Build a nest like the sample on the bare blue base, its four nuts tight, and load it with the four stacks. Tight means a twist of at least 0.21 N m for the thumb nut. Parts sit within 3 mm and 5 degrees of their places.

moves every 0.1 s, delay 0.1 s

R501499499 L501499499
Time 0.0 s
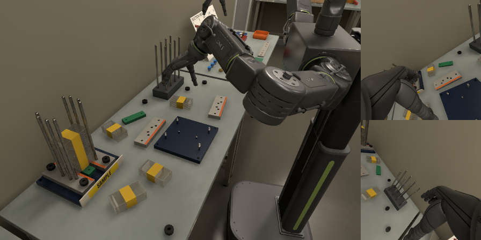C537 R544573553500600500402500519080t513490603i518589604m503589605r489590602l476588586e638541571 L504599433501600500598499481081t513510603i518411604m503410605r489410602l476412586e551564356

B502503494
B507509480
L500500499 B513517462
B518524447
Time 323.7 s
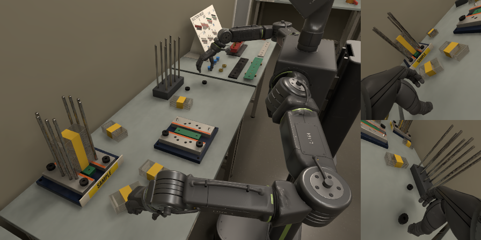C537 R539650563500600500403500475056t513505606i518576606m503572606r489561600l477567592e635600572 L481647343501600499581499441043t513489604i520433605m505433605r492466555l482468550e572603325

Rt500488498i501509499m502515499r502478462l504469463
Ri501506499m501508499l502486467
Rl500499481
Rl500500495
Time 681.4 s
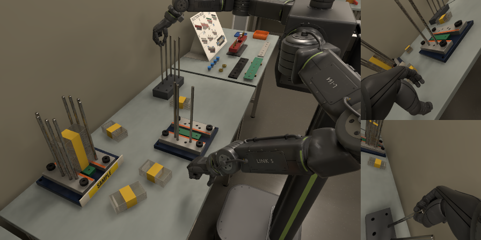C537 R480606543501600500401501484001t513530604i520543605m505546605r492535549l482533545e577564556 L521654376500600500576500435043t513489604i520433605m505433605r492466555l482467550e582563324

R502481501
R502480501
R501480500
R501480500
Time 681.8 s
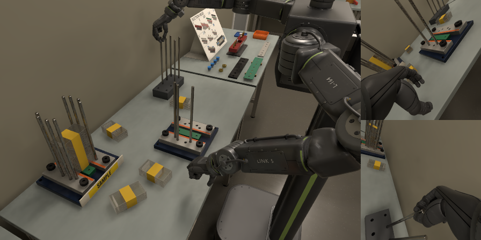C537 R480600543501600500401501484001t513530604i520543605m505546605r492535549l482534544e577562556 L521654376500600500576500435043t513489604i520433605m505433605r492466555l482467550e582563324

R502480500e499488499
R503482499
R503485496500499500500
R504489491500498500500
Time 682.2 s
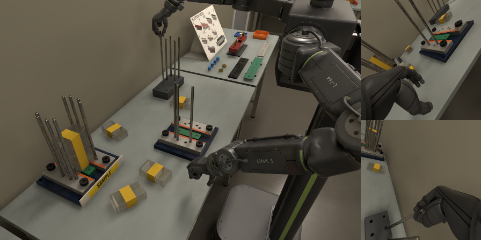C537 R480594543500600500401500484001t513530604i520543605m505546605r492535549l482534544e577558556 L521654376500600500576500435043t513489604i520433605m505433605r492466555l482467550e582562324

R505491485500496500500
R507494478500495500500
R508497472500493500500
R510499466500492500500
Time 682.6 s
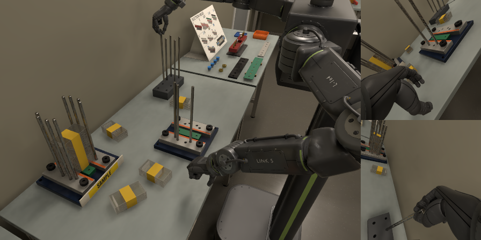C537 R481591538501600500402501480001t513530604i520543605m505546605r492535549l482534544e577557556 L521654376500600500576500435043t513489604i520433605m505433605r492466555l482467550e582562324

R510500461499490500500
R511499457499489500500
R512499454499488500500e496498496
R513499453500488500500
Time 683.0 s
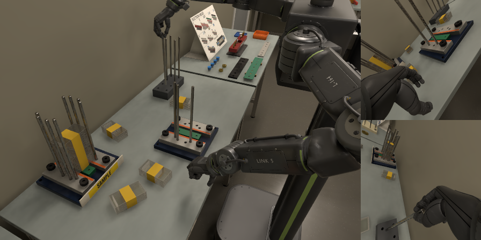C537 R484591526501600500405500470001t513530604i520543605m505546605r492535549l482534544e576557556 L521654376500600500576500435043t513489604i520433605m505433605r492466555l482467550e582562324

R513499453500488500500
R512499453500488500500
R512499454499488500500
R512499454499488500500
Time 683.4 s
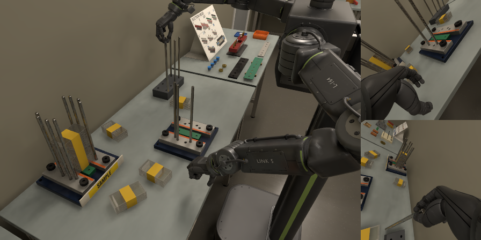C537 R488591509500600500410500457001t513530604i520543605m505546605r492535549l482534544e574557554 L521654376500600500576500435043t513489604i520433605m505433605r492466555l482467550e582563324

R512498453499488500500
R512498453500488500500
R512498452500488500500e486497485
R512498452500488500500e486497484
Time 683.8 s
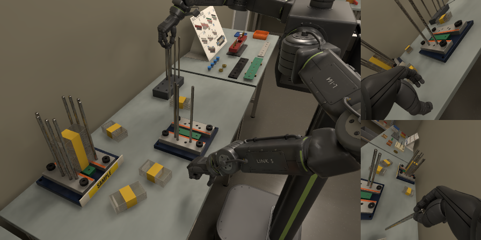C537 R491591493500600500417500444001t513530604i520543605m505546605r492535549l482534544e570557550 L521654376500600500576500435043t513489604i520433605m505433605r492466555l482467550e582563324

R513498452499488500500e484497482
R513499453499488500500
R514499453499488500500
R513500453500488500500
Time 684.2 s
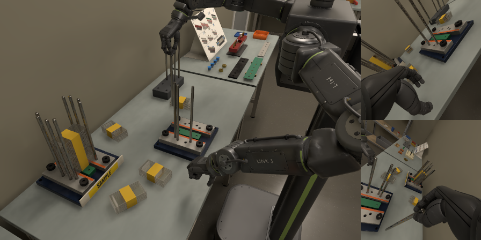C537 R495590476500600500426500433001t513530604i520543605m505546605r492535549l482534544e565556544 L521654376500600500576500435043t513489604i520433605m505433605r492466555l482467550e582563324

R512499452500488500500
R512499453500488500500
R513499453499488500500
R514499453499488500500
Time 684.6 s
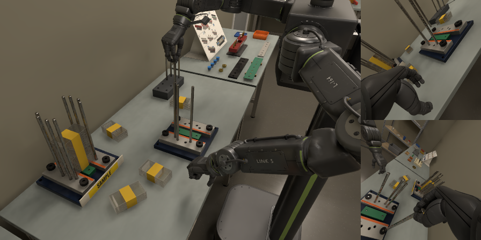C537 R499591459501600500436501423001t513530604i520543605m505546605r492535549l482534544e559556536 L521654376500600500576500435043t513489604i520433605m505433605r492466555l482467550e582563324

R514499453499488500500e485498469
R514500454500488500500
R514502457500489501500
R513504462500490501500e491495474
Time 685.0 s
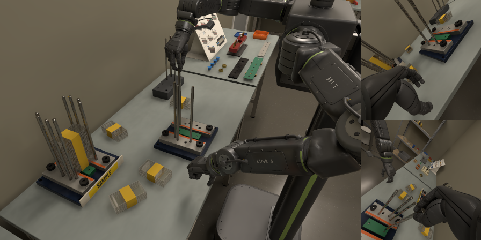C537 R503591443501600500448501414001t513530604i520543605m505546605r492535549l482534544e554556526 L521654376500600500576500435043t513489604i520433605m505433605r492466555l482467550e582563324

R512507468499492501500e493493478
R510508474499493500500e494495480
R508509480499495500500
R506507486500496500500
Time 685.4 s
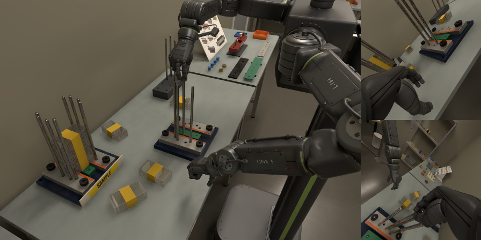C537 R507593431500600500458500409001t513530604i520543605m505546605r492535549l482534544e552555518 L521654376500600500576500435043t513489604i520433605m505433605r492466555l482467550e582563324

R505506491
hold
hold
hold
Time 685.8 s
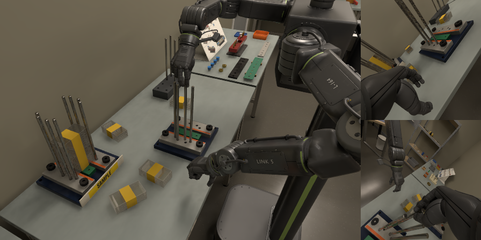C537 R508596427501600500461501408001t513530604i520543605m505546605r492535549l482534544e551556514 L521654376500600500576500435043t513489604i520433605m505433605r492466555l482467550e582563324

hold
hold
hold
hold
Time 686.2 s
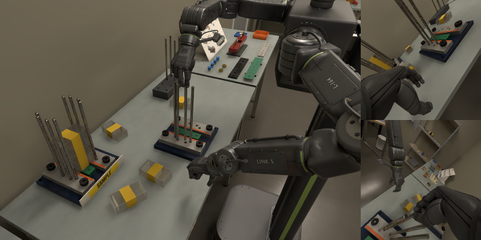C537 R508596427501600500461500408001t513531604i520543605m505546605r492535549l482534544e551556514 L521654376500600500576500435043t513489604i520433605m505433605r492466555l482467550e582563324

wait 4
R502501500
R503502500
R503503500
R503503501
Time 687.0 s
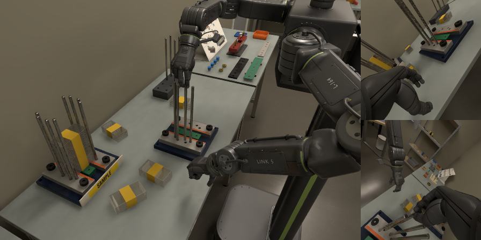C537 R508597426501600500461500408001t513531604i520543605m505546605r492535549l482534544e551556514 L521654376500600500576500435043t513489604i520433605m505433605r492466555l482467550e582563324

R503502501
hold
hold
hold
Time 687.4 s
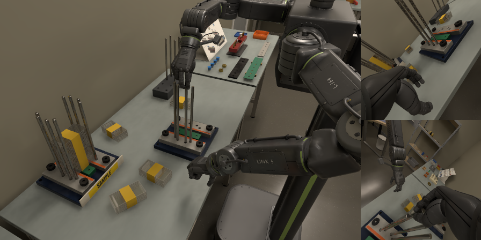C537 R509598427501600500461500408001t513531604i520543605m505546605r492535549l482534544e551556515 L521654376500600500576500435043t513489604i520433605m505433605r492466555l482467550e582563324

hold
hold
hold
R502499500
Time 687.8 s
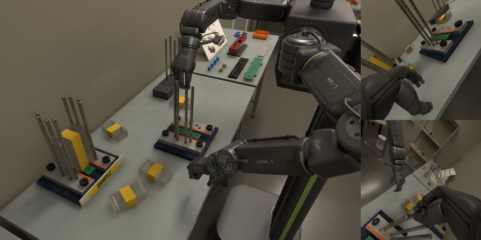C537 R509598427501600500461500408001t513531604i520543605m505546605r492535549l482534544e551556515 L521654376500600500576500435043t513489604i520433605m505433605r492466555l482467550e582563324

R502500500
R502501500
R502502500
R502503500
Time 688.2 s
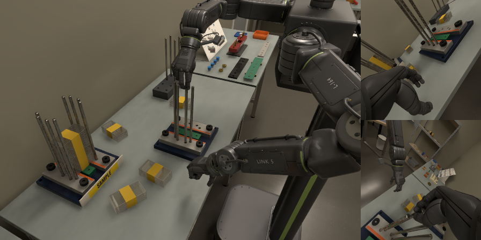C537 R509598426501600500461500408001t513531604i520543605m505546605r492535549l482534544e551557515 L521654376500600500576500435043t513489604i520433605m505433605r492466555l482467550e582563324

R502503500
R501504500
R501504501
R502504502l500501499
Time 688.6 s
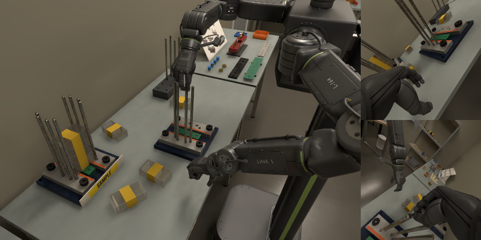C537 R509599426501600500461500408001t513530604i520543605m505546605r492535549l482534544e551557515 L521654376500600500576500435043t513489604i520433605m505433605r492466555l482467550e582563324

R503504504
R503504505
R503504505
R502505504
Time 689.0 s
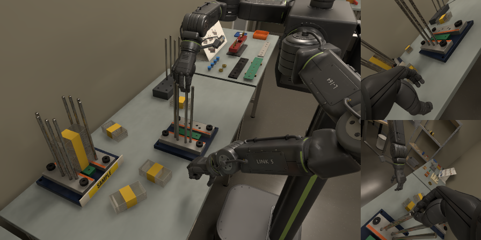C537 R509601427500600500461500408000t513532604i520542605m505546605r492535548l482535543e551558515 L521654376500600500576500435043t513489604i520433605m505433605r492466555l482467550e582563324

R502505503
R502504502
R502502501
hold
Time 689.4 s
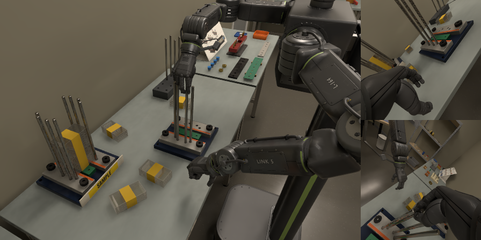C537 R509603428500600500461500408000t513532604i520542605m505546605r492535548l482535543e551560516 L521654376500600500576500435043t513489604i520433605m505433605r492466555l482467550e582563324

hold
Ri500498499
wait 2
Rt500502500i499499500m500499500
Rt500499500i499500500m500501500
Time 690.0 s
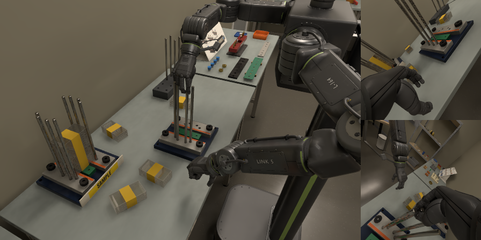C537 R509604428501600500461500408000t513534603i520541605m505543604r492535548l482535543e551560516 L521654376500600500576500435043t513489604i520433605m505433605r492466555l482467550e582563324

Rt500498500i500501500m500502500
R501500501t500497500i500502500m500503500
Rt500497500i500502499m500504500
Rt500496501i500503500m500504501
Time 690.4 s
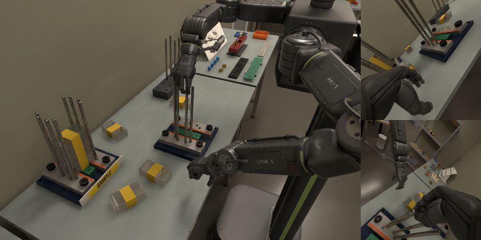C537 R509604428501600500461500408000t513532603i520543605m505545604r492535548l482535543e551560516 L521654376500600500576500435043t513489604i520433605m505433605r492466555l482467550e582563324

Rt500490501i500512500m500512501r500499503l500499502
Rt500492501i500515500m500513502r500499504l500499504
Ri499513499m500511501r500499505l500498504
Rt500498500i500504500m500503500r500499504l500499504
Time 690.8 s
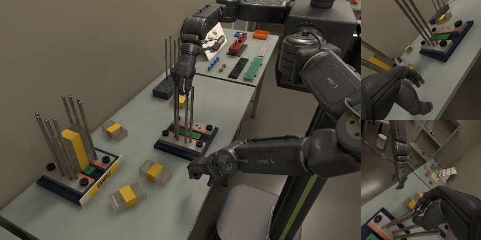C537 R509604428501600500461500408020t513524604i520556605m505557605r492534552l482534546e551560516 L521654376500600500576500435043t513489604i520433605m505433605r492466555l482467550e582563324

Rm500499500
Rt500499500i500498501r500500502l500500502
hold
Ri500499500
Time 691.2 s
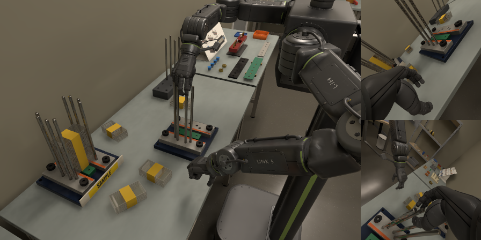C537 R509604428501600500461500408022t513523604i520557605m505557605r492534555l482533549e551560516 L521654376500600500576500435043t513489604i520433605m505433605r492466555l482467550e582563324

hold
hold
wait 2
R502497500t500497500i500502500m500501500
R503494500
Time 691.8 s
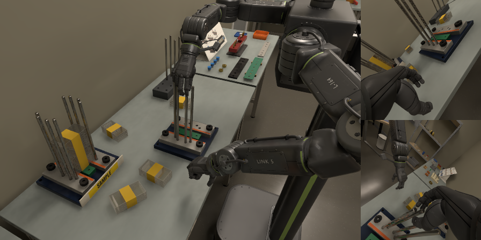C537 R509604428501600500461500408022t513522604i520557605m505557605r492534555l482533550e551560516 L521654376500600500576500435043t513489604i520433605m505433605r492466555l482467550e582563324

R503489500
R502485501m500501500
R501481506500501500500
R500481512500503500500
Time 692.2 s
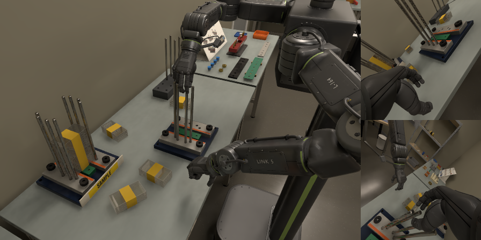C537 R509600428500600500461500408026t512520604i520558605m505558605r492534555l482533550e551558516 L521654376500600500576500435043t513489604i520433605m505433605r492466555l482467550e582563324

R500483524500506500500
R499487535500509500500e510489527
R497492547500513500500e515490536
R496496555500515500500e519492541
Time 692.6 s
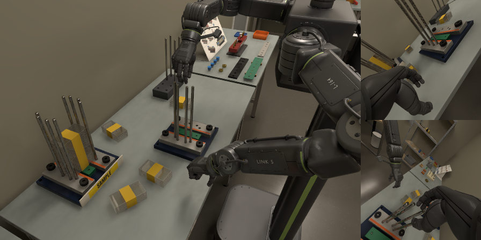C537 R509595436500600500454500411026t512520604i520558605m505559605r492534555l482533550e553555522 L521654376500600500576500435043t513489604i520433605m505433605r492466555l482467550e582563324

R496498560500517500500e522496542
R496499562500517500500e524497541
R496501563500517500500e526499539
R495501563500517500500e527499537
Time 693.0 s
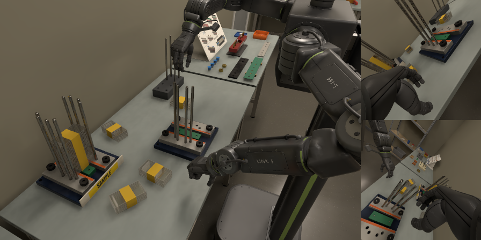C537 R506594457500600499437500422026t512520604i520558605m505559605r492534555l482533550e560553537 L521654376500600500576500435043t513489604i520433605m505433605r492466555l482467550e582563324

R495501563500517499500
R495500564501517499500
R496501564501518499500
R495500564501518500500
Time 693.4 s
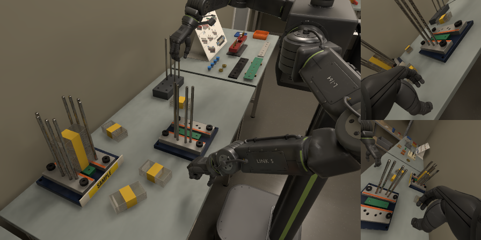C537 R504595479501600499423500437026t512520604i520558605m505559605r492534555l482533550e570553549 L521654376500600500576500435043t513489604i520433605m505433605r492466555l482467550e582563324

R495499564500518500500
R496499564500517500500e528498521
R496498564501517500500
R495498563501517500500
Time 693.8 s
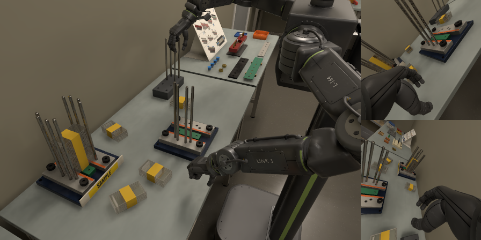C537 R502595501501600499411500455026t512520604i520558605m505559605r492534555l482533550e580554558 L521654376500600500576500435043t513489604i520433605m505433605r492466555l482467550e582563324

R494499563501518500500
R494500563500518500500
R495501563500517500500
R496501561501516500500
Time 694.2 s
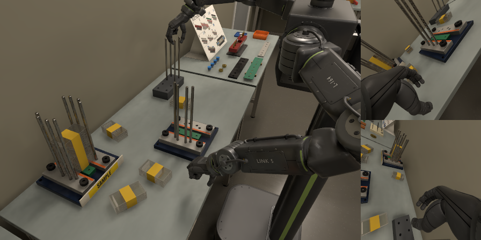C537 R499595523501600499403500474026t512520604i520558605m505559605r492534555l482533550e588554563 L521654376500600500576500435043t513489604i520433605m505433605r492466555l482467550e582563324

R497504556501514501500e512501506
R497506550501512501500
R498508540501508501500
R498508530501505500500
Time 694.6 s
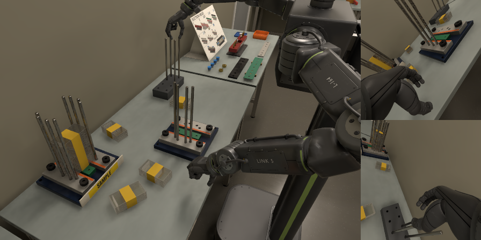C537 R498596542500600499400500490026t512520604i520558605m505559605r492534555l482533550e592555566 L521654376500600500576500435043t513489604i520433605m505433605r492466555l482467550e582563324

R499508519
R500506512
hold
hold
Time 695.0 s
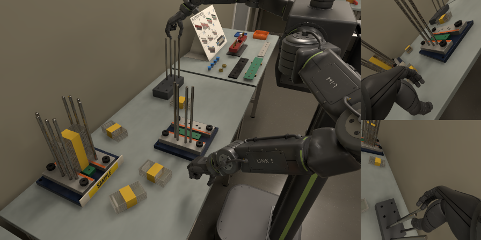C537 R497599548500600500400500493026t512520604i520558605m505559605r492534555l482533550e593557566 L521654376500600500576500435043t513489604i520433605m505433605r492466555l482467550e582563324

hold
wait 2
R501502500
R501504500
R501508501
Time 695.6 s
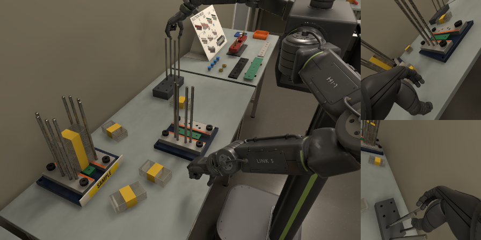C537 R497600549500600500400500493026t512520604i520558605m505559605r492534555l482533550e593557566 L521654376500600500576500435043t513489604i520433605m505433605r492466555l482467550e582563324

R502511501
R502514501
R501515501
R501512500
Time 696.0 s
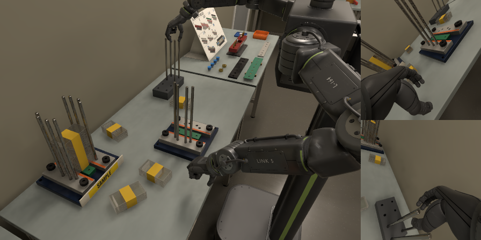C537 R497604549500600500400500493026t512520604i520558605m505559605r492534555l482533550e593559566 L521654376500600500576500435043t513489604i520433605m505433605r492466555l482467550e582563324

R501508500
R502504500
hold
hold
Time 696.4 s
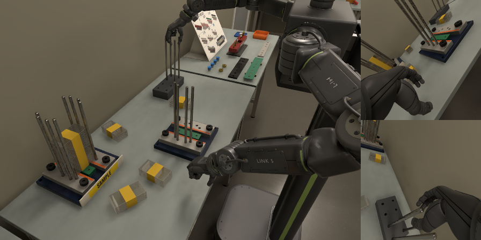C537 R497607549500600500400500493026t512520604i520558605m505559605r492534555l482533550e593560566 L521654376500600500576500435043t513489604i520433605m505433605r492466555l482467550e582563324

R501499500
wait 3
Rt500504500i500496500m500495500
hold
Ri500495500m500495500
Rt500503500i500495500m500495500
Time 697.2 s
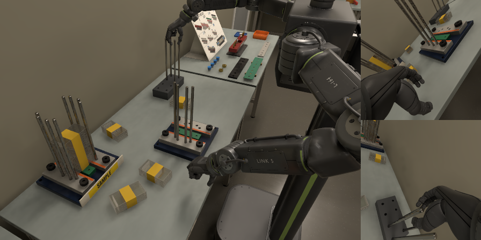C537 R497607549500600500400500493020t513522604i520556605m505555605r492534555l482533550e593560566 L521654376500600500576500435043t513489604i520433605m505433605r492466555l482467550e582563324

Rt500503500i500495500m500495500
Rt500503500i500495500m500495500
Rt500503500i500495500m500495500
Rt500503500i500495500m500495500
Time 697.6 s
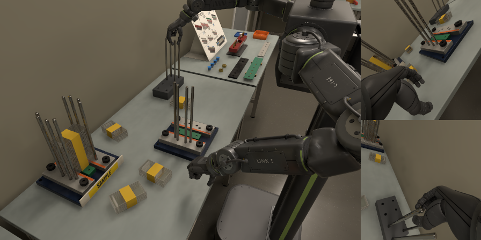C537 R497607549500600500400500493011t513526604i520550605m505549605r492534555l482533550e593560566 L521654376500600500576500435043t513489604i520433605m505433605r492466555l482467550e582563324

Rt500504500i500495500m500495500
Rt500504500i500495500m500495500
Rt500501500m500498500
Rt500504499i499498499m500498499r500500499
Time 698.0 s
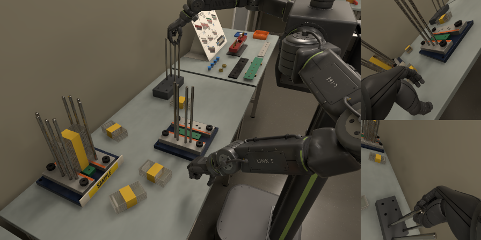C537 R497607549500600500400500493003t513528604i520545606m505544606r492534555l482533550e593560566 L521654376500600500576500435043t513489604i520433605m505433605r492466555l482467550e582563324

Rt501507498i499497498m500498498r500500497l500500498
hold
Rt501509498i499495499m500496498
Rr500500498l501500498
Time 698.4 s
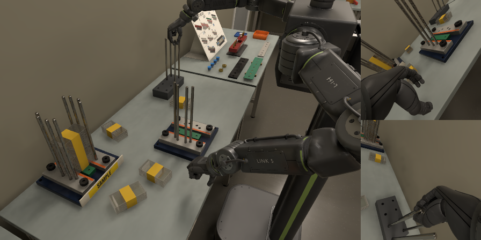C537 R497607549500600500400500493002t513529604i520544605m505544605r492534553l482533548e593560566 L521654376500600500576500435043t513489604i520433605m505433605r492466555l482467550e582563324

Rt500507498i498494498r500500498
Rr500500498l500500498
hold
Rr500501498l500501498
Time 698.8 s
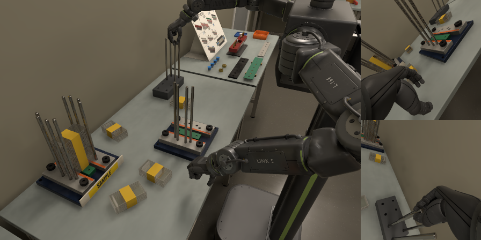C537 R497607549500600500400500493001t513530604i520544606m505542605r492534551l483533546e593560566 L521654376500600500576500435043t513489604i520433605m505433605r492466555l482467550e582563324

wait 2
R501498500
R501496500m500498500r500501499l500501499
R501492500
R501488500
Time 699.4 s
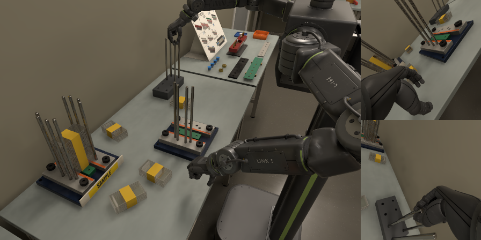C537 R497606549500600500400500493001t513530604i520544606m505542605r492535549l483534544e593560566 L521654376500600500576500435043t513489604i520433605m505433605r492466555l482467550e582563324

R502484499
R502482499
R502480500e498490499
R502479500e498489499
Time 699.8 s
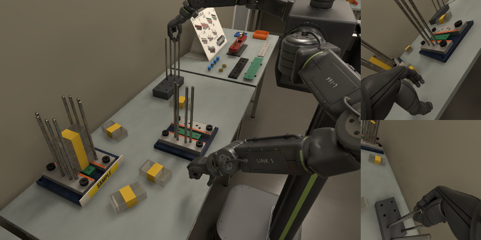C537 R497602549500600500400500493001t513530604i520544606m505542606r492536548l482535544e593558566 L521654376500600500576500435043t513489604i520433605m505433605r492466555l482467550e582563324

R502480500e499490499
R502482499e499492499
R502483498
R503485496500499500500
